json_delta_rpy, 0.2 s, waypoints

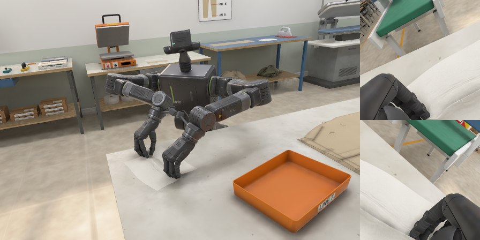R 596 45 866, 11 8 -99, 87 -49 5, 8, tips 16 35 125, 22 55 127, 4 59 125, -12 53 122, -28 50 109. L 680 196 866, -1 -13 -99, -88 48 -6, 1, tips 15 -36 125, 21 -52 126, 4 -51 126, -13 -47 122, -27 -48 109. Camera 1380 584 1407, -83 -41 -39, -42 91 -6

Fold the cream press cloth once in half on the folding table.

{"right": {"position": {"x": -2.8, "y": 1.3, "z": -8.0}, "rotation": {"roll": -0.2, "pitch": 0.5, "yaw": 0.2}, "grip": 0.00, "thumb": {"thumb_x": -0.5, "thumb_y": 10.5, "thumb_z": -3.5}, "index": {"index_x": -1.5, "index_y": -9.5, "index_z": -3.4}, "middle": {"middle_x": 0.0, "middle_y": -3.6, "middle_z": -1.0}, "ring": {"ring_x": 0.0, "ring_y": -3.5, "ring_z": 0.0}, "little": {"little_x": 0.9, "little_y": 1.4, "little_z": 0.0}}, "left": {"position": {"x": -1.0, "y": 2.7, "z": -8.7}, "rotation": {"roll": 0.6, "pitch": 1.1, "yaw": -0.1}, "grip": 0.00, "thumb": {"thumb_x": 3.5, "thumb_y": -30.7, "thumb_z": -13.0}, "index": {"index_x": -1.9, "index_y": 18.0, "index_z": -7.5}, "middle": {"middle_x": 1.0, "middle_y": 8.6, "middle_z": -4.0}, "ring": {"ring_x": 0.1, "ring_y": -0.4, "ring_z": -0.1}, "little": {"little_x": 0.1, "little_y": 0.1, "little_z": 0.0}}}
